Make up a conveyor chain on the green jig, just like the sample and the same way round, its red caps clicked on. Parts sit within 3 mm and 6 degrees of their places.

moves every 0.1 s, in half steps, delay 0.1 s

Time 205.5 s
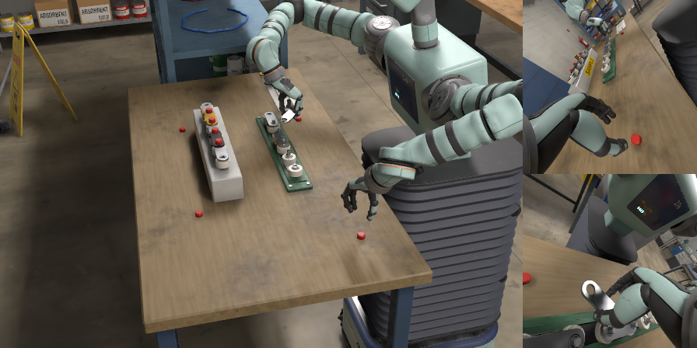C532 R511711668489599506588512454015t513519605i513556605m506537554e517655740 L546715549500600501567501426037t513485604i520436605m505437605e623632521

R501494417501462507500
R502496418500464506500
R504496419500464506500
R504496422498464507500
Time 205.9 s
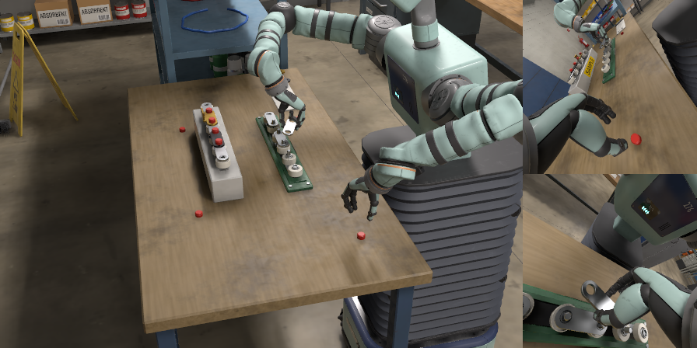C532 R511710649484599503597516482015t513519605i513556605m506537554e508655719 L546715549500600501567501426037t513485604i520436605m505437605e623632521

R501498428498466507500
R499500435498470507500
R500500445498474507500
R503500453498478504500
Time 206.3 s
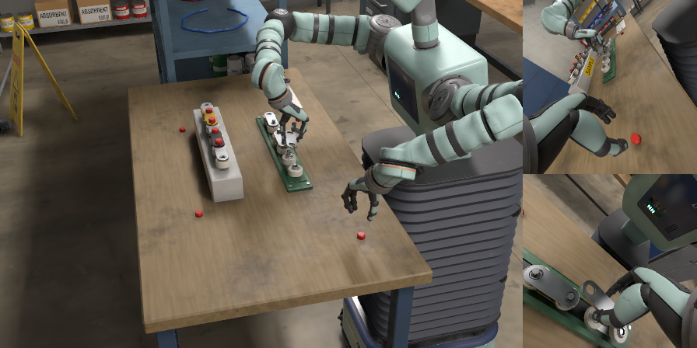C532 R511711632480598498598521507015t513519605i513556605m506537554e506653698 L546715549500600501567501426037t513485604i520436605m505437605e623632521

R502502465497482503500
R502504473497486503500
R500506483498492504500
R502506490500496503500
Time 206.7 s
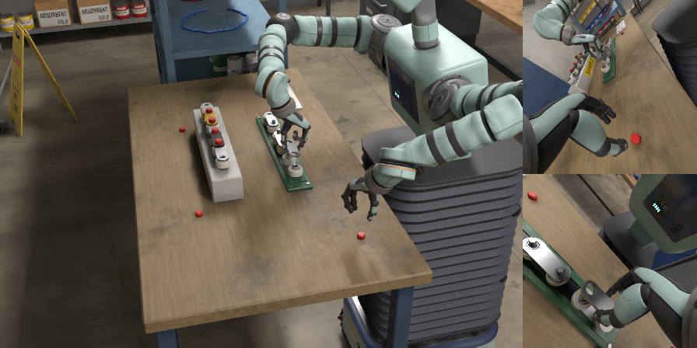C532 R511712623478597494595523521015t513519605i513556605m506537554e507653688 L546715549500600501567501426037t513485604i520436605m505437605e623632521

hold
Rt500508498
R503498503
hold
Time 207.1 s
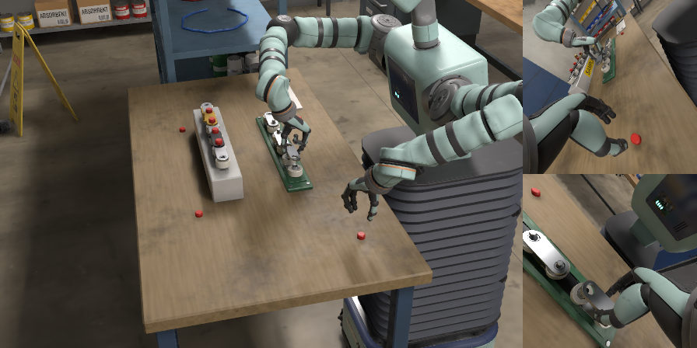C532 R511713621477597494594524523015t513519605i513556605m506537554e507653686 L546715549500600501567501426037t513485604i520436605m505437605e623632521

hold
hold
R501496504
hold
hold
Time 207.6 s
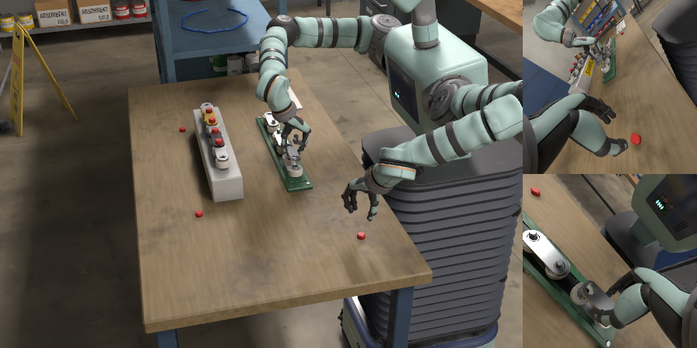C532 R511713622477597494594524523015t513519604i513557605m506537554e507653686 L546715549500600501567501426037t513485604i520436605m505437605e623632521

hold
R504508504496500501500
R504518504
R504518504497500503500
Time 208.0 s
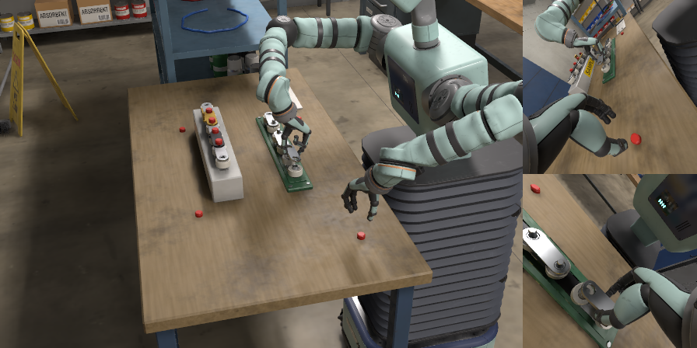C532 R511715622477597492594524522015t513519604i513557605m506537554e507654687 L546715549500600502567501426037t513485604i520436605m505437605e623632521

R504516502
R504512502500500500500
R504506502
R501502501
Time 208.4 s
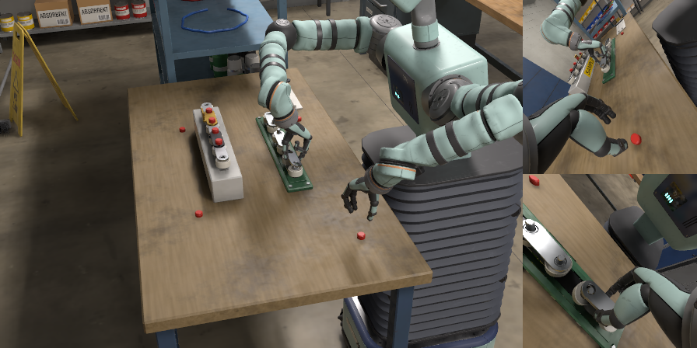C532 R511719622476597492594525522015t513519604i513557605m506537554e506656687 L546715549500600501567501426037t513485604i520436605m505437605e623632521

hold
R499498501
R497498500
R497498500500500497500
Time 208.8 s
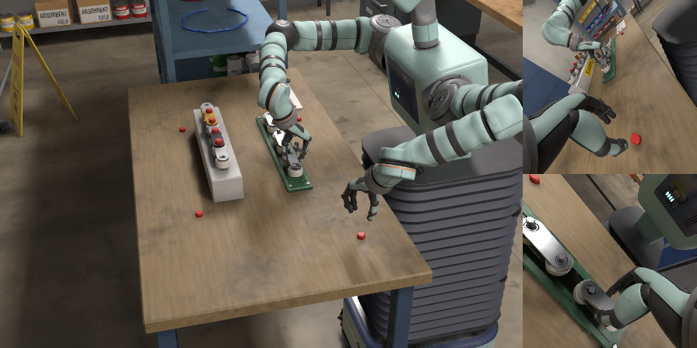C532 R511719622476597492594525522015t513519604i513557605m506537554e506657687 L546715549500600501567501426037t513485604i520436605m505437605e623632521

R497498500502500493500
R496498501503500486500
R496500501503500477500
R499500501506500472500
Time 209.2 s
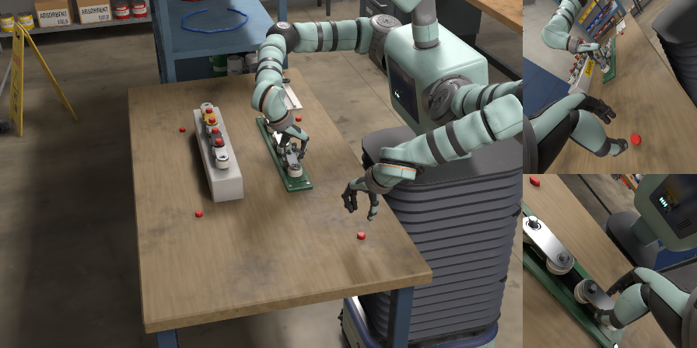C532 R510720621484599494596517523015t513520604i513557605m506537554e507658685 L547715549500600501567501426037t513485604i520436605m505437605e623632521

R500500503506500472500
R500500503503500480500
hold
R503496503 L503496503
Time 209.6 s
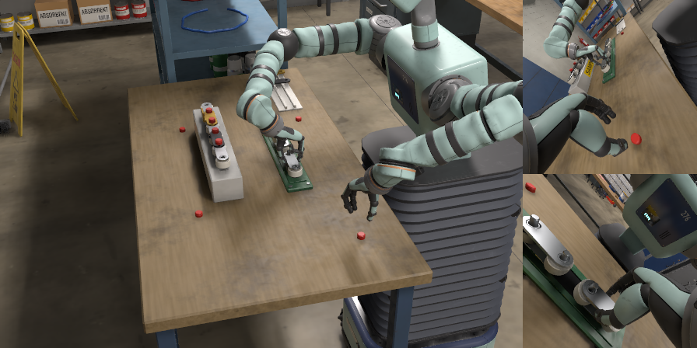C532 R510720621502600498597499523015t513520604i513557605m506537554e507661681 L546715549500600501567501426037t513485604i520436605m505437605e623632521

hold
Rt500505499i501494499
Rt500502500i500498500
R503496503t500499500i500501500
Rt500499500i500501500
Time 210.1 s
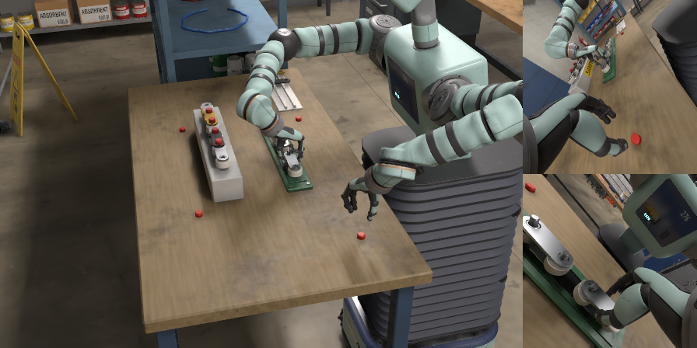C532 R510720621501600498597499523015t513520604i513558606m506537554e508661681 L546715549500600501567501426037t513485604i520436605m505437605e623632521

Rt500498500i500502500
Rt500498500i500502500
Rt500494500i500507500m500500501
Rt500496500m500499504
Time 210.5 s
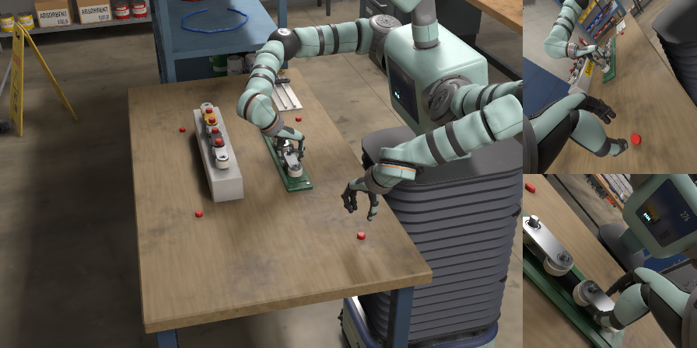C532 R510720622501600498597499523018t513517604i513560606m506537554e507661681 L546715549500600501567501426037t513485604i520436605m505437605e623632521

Rm500500505
Rt500499500m500500505
Rm500500504
hold
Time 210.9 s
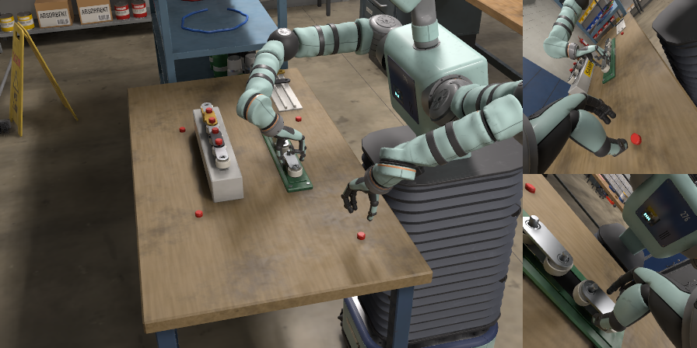C532 R510720622501600498597499523025t513514604i513566606m506537559e507661681 L546715549500600501567501426037t513485604i520436605m505437605e623632521

R503492503m500500502
R502472511500498500500
R502456526500492500500
R501458559500482500500
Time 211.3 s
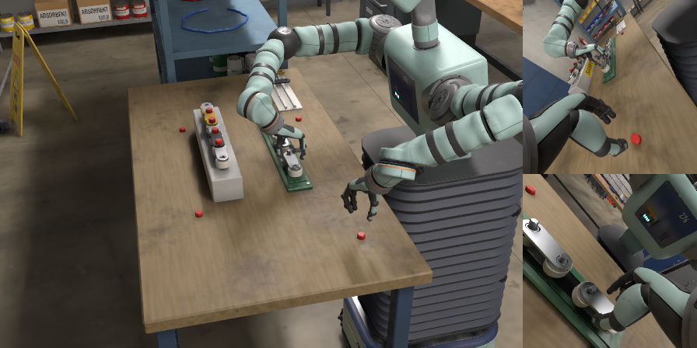C532 R510718622501600498597499524025t513513604i513566606m506536562e507659682 L546715549500600502567501426037t513485604i520436605m505437605e623632521

R502470592500472500500t500499500
R501478609501468499500
R501484612501468499500
R500488610503466500500
